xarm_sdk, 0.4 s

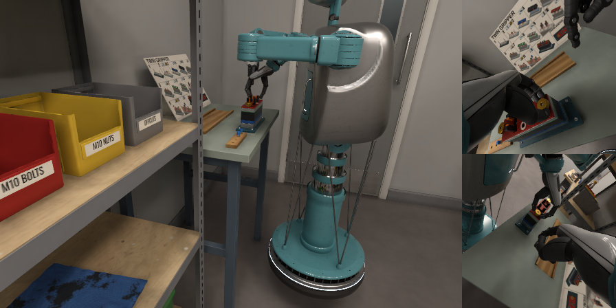R 383 -279 1010, -1 -12 -99, 16 98 -12, 0, tips 32 78 95, 29 110 121, 6 40 64. L 349 -85 967, 0 0 -100, -100 -2 0, 25, tips 16 -29 123, 23 -69 125, 6 -68 124. Base. Camera 297 1230 1210, 11 -92 -37, -99 -13 3
right.set_servo_cartesian([383.1, -278.8, 1009.8, -173.3, 0.5, 170.7])
right.set_gripper_position(0)
right.move_thumb(32.5, 77.8, 94.6)
right.move_index(28.7, 109.9, 121.4)
right.move_middle(5.6, 40.0, 64.1)
left.set_servo_cartesian([349.0, -85.2, 966.6, 179.8, 0.1, -88.8])
left.set_gripper_position(221)
left.move_thumb(15.6, -28.6, 123.3)
left.move_index(23.2, -69.3, 124.5)
left.move_middle(6.2, -67.9, 124.4)
base.move(0.0, 0.0, 0.0)

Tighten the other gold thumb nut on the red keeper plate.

right.set_servo_cartesian([382.7, -278.9, 1009.7, -173.3, 0.5, 170.7])
right.move_thumb(32.5, 77.8, 94.5)
right.move_index(28.8, 109.6, 121.5)
right.move_middle(5.7, 39.4, 64.6)
left.set_servo_cartesian([349.2, -85.6, 966.7, 180.1, 0.3, -73.4])
left.set_gripper_position(304)
left.move_thumb(15.4, -21.7, 124.4)
left.move_index(23.7, -71.4, 125.8)
left.move_middle(6.6, -70.6, 125.3)
